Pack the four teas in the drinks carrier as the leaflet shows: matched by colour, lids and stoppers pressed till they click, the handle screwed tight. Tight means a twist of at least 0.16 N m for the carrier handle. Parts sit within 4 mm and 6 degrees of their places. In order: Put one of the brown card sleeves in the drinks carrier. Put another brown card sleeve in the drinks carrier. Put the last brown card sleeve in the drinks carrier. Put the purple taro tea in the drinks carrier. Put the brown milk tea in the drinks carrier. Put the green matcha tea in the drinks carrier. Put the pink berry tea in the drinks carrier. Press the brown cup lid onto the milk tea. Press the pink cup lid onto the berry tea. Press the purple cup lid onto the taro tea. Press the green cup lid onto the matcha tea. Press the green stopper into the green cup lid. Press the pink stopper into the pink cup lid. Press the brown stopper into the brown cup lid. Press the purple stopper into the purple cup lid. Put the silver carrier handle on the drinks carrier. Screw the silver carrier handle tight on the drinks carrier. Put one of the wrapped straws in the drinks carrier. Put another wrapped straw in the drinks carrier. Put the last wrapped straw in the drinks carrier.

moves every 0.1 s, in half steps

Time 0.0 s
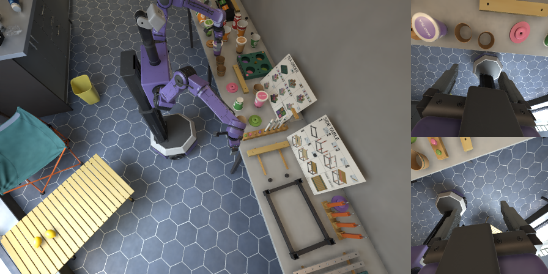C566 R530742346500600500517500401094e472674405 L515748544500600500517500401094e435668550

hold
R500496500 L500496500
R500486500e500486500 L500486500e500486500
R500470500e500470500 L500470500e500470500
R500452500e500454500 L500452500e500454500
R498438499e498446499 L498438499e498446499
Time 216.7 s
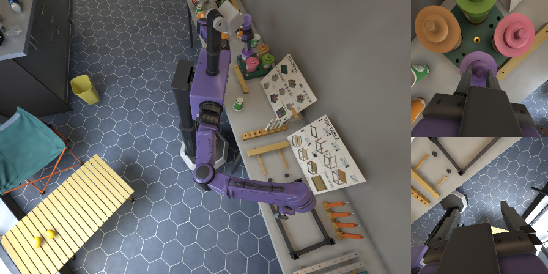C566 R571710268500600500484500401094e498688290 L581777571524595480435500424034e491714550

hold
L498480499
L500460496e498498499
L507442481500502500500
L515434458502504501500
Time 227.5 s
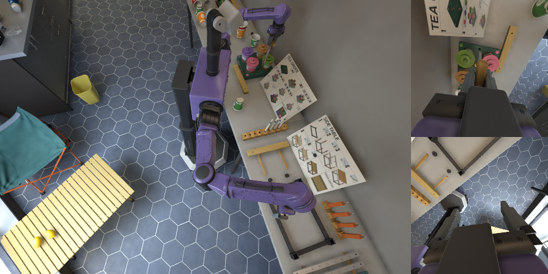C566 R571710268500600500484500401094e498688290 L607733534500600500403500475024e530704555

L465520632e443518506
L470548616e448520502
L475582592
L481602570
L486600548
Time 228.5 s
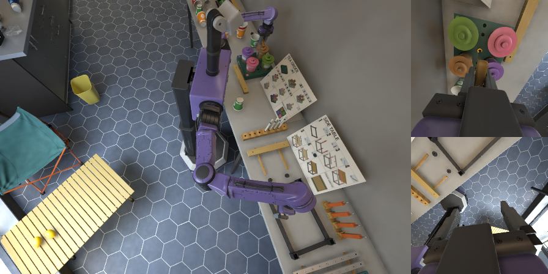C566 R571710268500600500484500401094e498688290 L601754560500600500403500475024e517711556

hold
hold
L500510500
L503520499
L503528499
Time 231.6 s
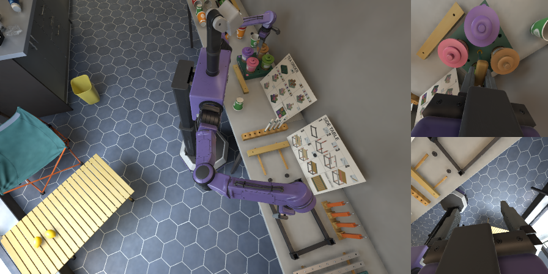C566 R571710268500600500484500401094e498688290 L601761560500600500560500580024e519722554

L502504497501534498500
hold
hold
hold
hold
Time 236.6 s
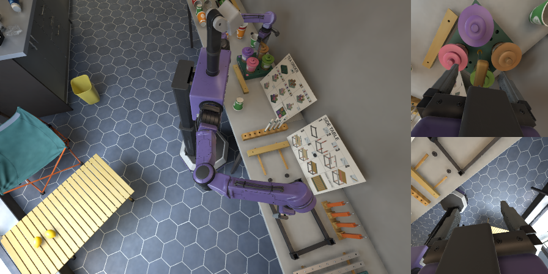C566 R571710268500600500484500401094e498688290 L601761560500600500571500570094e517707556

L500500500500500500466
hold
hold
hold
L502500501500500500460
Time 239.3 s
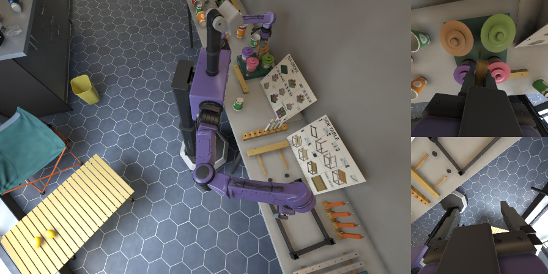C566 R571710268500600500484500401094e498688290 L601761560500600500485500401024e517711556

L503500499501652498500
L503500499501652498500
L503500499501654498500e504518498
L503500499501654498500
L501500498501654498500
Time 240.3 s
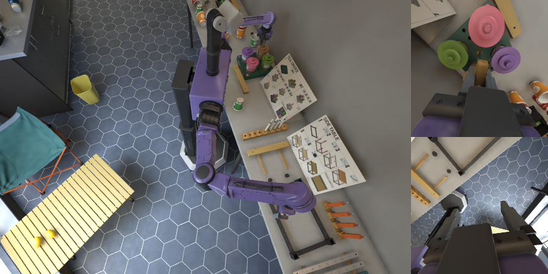C566 R571710268500600500484500401094e498688290 L601762561500600500422500563024e518717555

L501500498500654500500
L501500498500652500500e503524495
L500500500500652500500
L500500500501652498500
L500500500501632498500
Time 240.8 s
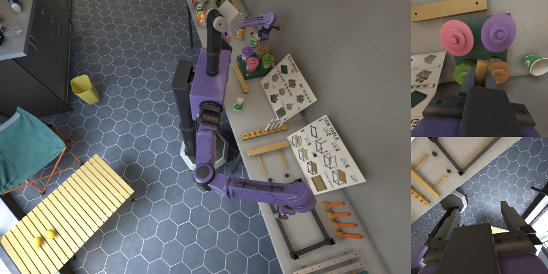C566 R571710268500600500484500401094e498688290 L601762560500600500515500599024e519721554

L500500500500606500500
L500500500500582500500e503518495
L500500500500570500500e505528491
L497500501500562500500e514558480
L500500500500548500500e518564476
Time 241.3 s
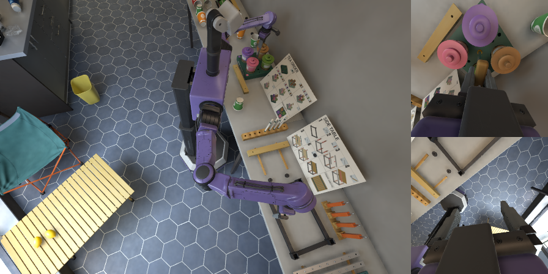C566 R572710268500600500484500401094e498688290 L601762560499600500564500577024e520726552

hold
L500500500499514497500
hold
hold
hold
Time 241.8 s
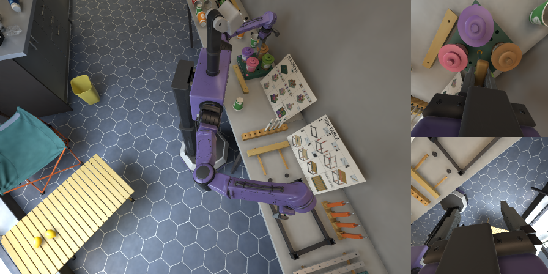C566 R571710268500600500484500401094e498688290 L601762560499600500571500570024e522732550

L500500500499500497540
L500500500499500497540
L500500500498500499540
L500498500500500500531
hold
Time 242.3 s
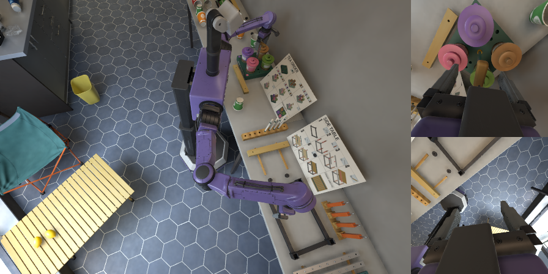C566 R571710268500600500484500401094e498688290 L601762560500600500571500570094e522732550

hold
L500500500500498500500
L500500500500466500500e493482508
L500500500500422500500
L500500500500382500500
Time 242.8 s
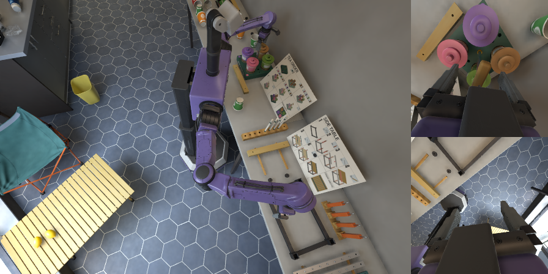C566 R571710268500600500484500401094e498688290 L601762560500600500553500585094e521730551

L500500500500360500500
L500500500498352499500
L500498500500350500500e491472508
L500500500500348500500
L500498500500348500500
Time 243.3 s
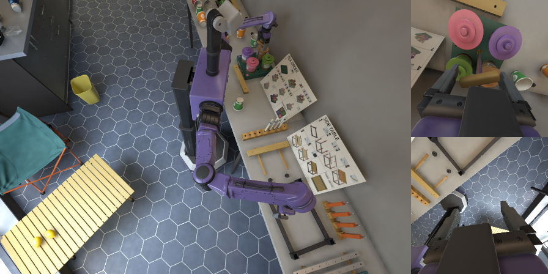C566 R571710268500600500484500401094e498688290 L601762560500600500456500590094e519723553

L500500500500348500500
L500500500500348500500e497480505
L501500498500348500500
L500500500500348500500
L500500500500348500500
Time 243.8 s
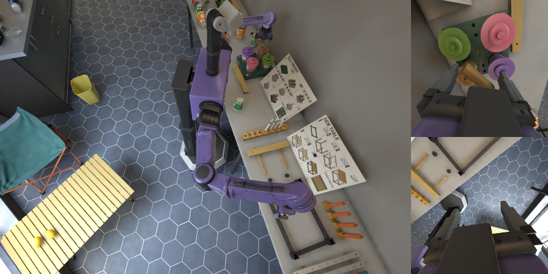C566 R571710268500600500484500401094e498688290 L601762560500600500400500507094e518719554

L500500500500348500500
L500500500500348500500
L500498500498348499500
L500498500498346499500e499490502
L500500500498346499500
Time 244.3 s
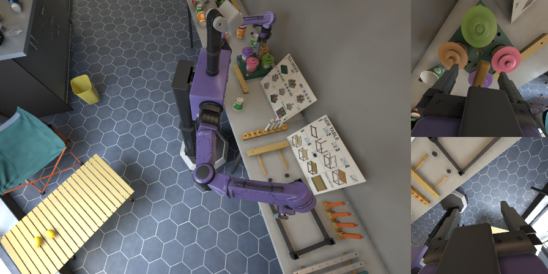C566 R571710268500600500484500401094e498688290 L601761560500600500444500417094e517715555

L500500500500348500500
L500500500500348500500
L500500500500348500500
L500500500498348499500
L500500500498348499500
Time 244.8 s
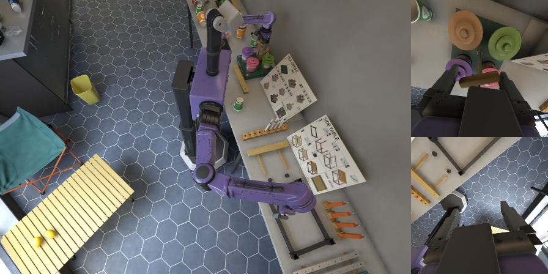C566 R571710268500600500484500401094e498688290 L601762560500600500544500410094e517712556

L500500500498348499500
L500500500497346501500
L500498500499346502500
L500500500500348500500e500496500
L500500500500348500500
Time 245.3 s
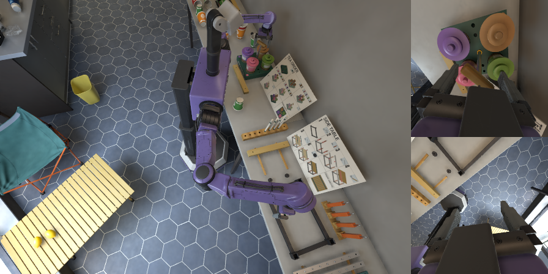C566 R571710268500600500484500401094e498688290 L601761560500600500600500493094e517709556

L500500500500348500500
L500500500498348499500
L500500500500380500500
L500498500500426500500
L500500500500466500500
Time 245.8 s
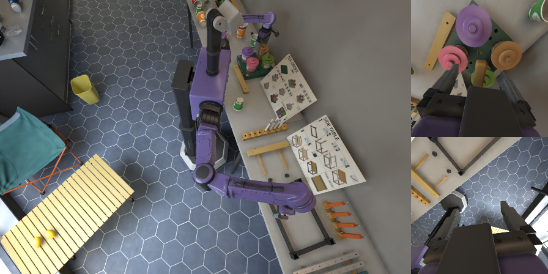C566 R571710268500600500484500401094e498688290 L601761560500600500573500568094e517708556

hold
hold
hold
L498500499500500500466
L498502499500500500460
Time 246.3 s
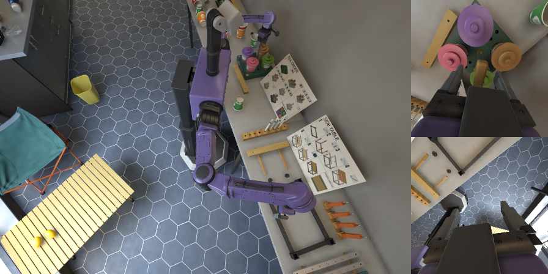C566 R571710268500600500484500401094e498688290 L601762560500600500571500570057e517708556

L498502499500500500460
L498502499500500500460
L500500500500500500480
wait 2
L500500500500508500500
L500500500500546500500
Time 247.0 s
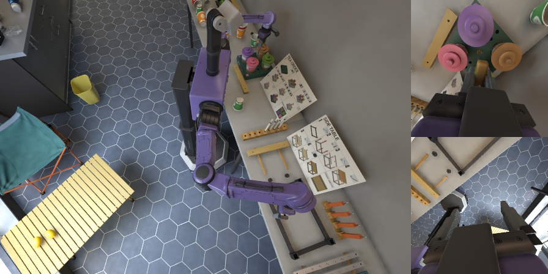C566 R571710268500600500484500401094e498688290 L601762560500600500571500570024e517708556

L500500500500592500500
L500500500500626500500
L500500500500644500500
L500500500500650500500
L500500500500652500500
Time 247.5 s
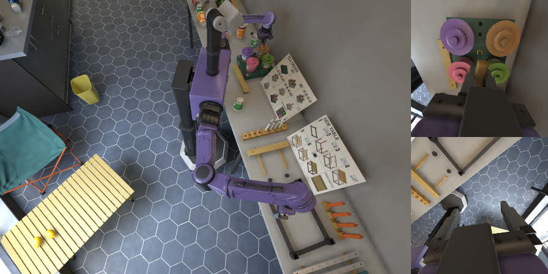C566 R571710268500600500484500401094e498688290 L601762560500600500600500499024e517709556

L500500500501652498500
L500500500501652498500
L500500500501652498500
L500500500501654498500
L500500500501654498500
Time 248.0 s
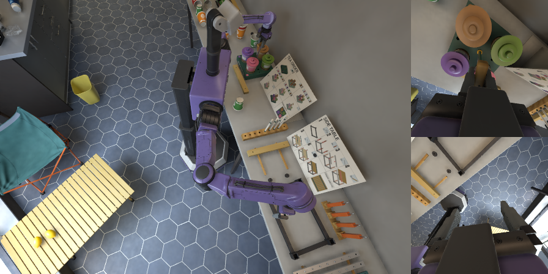C566 R571710268500600500484500401094e498688290 L601762560500600500550500413024e517711556

L500500500501654498500
L500500500501652498500
L500500500501652498500
L500500500501652498500
L500500500501654498500
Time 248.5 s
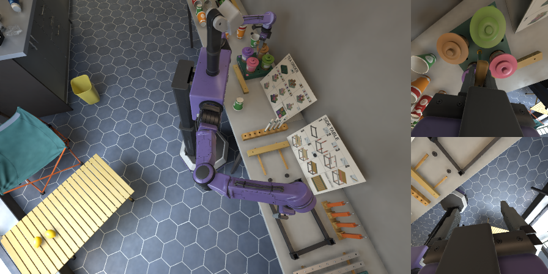C566 R571710268500600500484500401094e498688290 L601762560500600500450500413024e517713555

L501500498501654498500
L501500498501654498500e502522497
L501498498501652498500
L501498498501652498500
L500498500501652498500
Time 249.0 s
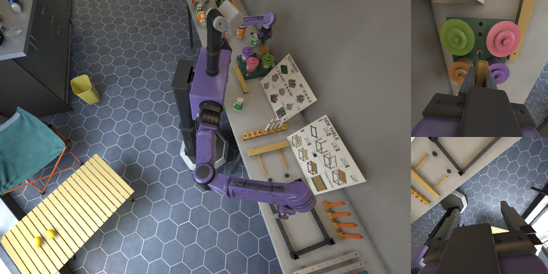C566 R571710268500600500484500401094e498688290 L601762560500600500400500500024e517716555

L500498500501654498500
L498498499500654500500e503524495
L498498499500654500500
L498498499500652500500
L498498499500652500500
